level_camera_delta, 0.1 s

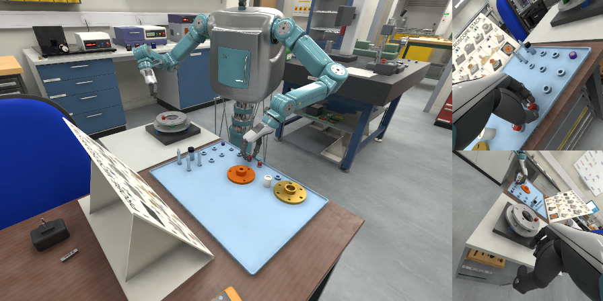R -354 400 1126, 1 100 0, 39 0 -92, 30, tips 16 16 107, 16 78 108, 6 44 74. L 109 484 737, 0 100 0, 89 0 46, 16, tips 15 -31 125, 24 -62 126, 6 -62 126. Base. Camera 514, 2 53 85, 100 -3 0

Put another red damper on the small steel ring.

R500500500500500500501t500500500i500500500m500500500 L500500500500500500491t500495500i500507500m500506500
